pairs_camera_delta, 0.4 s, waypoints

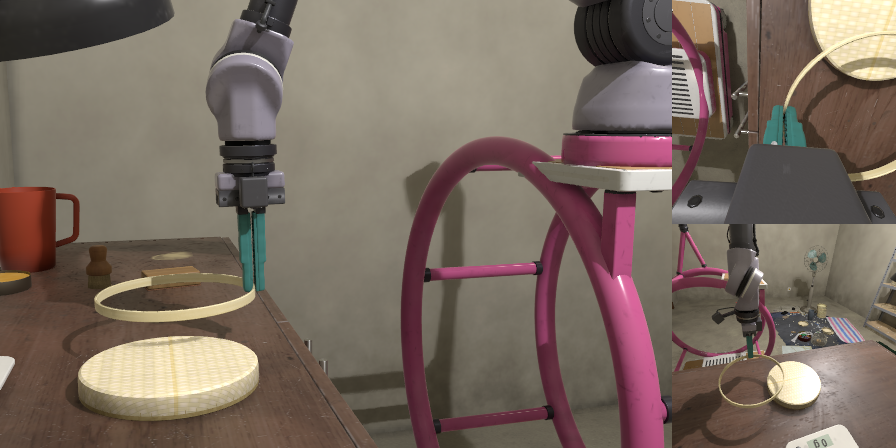R -104 72 873, 2 99 15, -96 6 -26, 2. Camera 275, 0 -99 -15

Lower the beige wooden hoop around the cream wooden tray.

position x=+14 y=+16 z=-77 rotation rx=+0.2 ry=+0.2 rz=-1.2 grip=-2
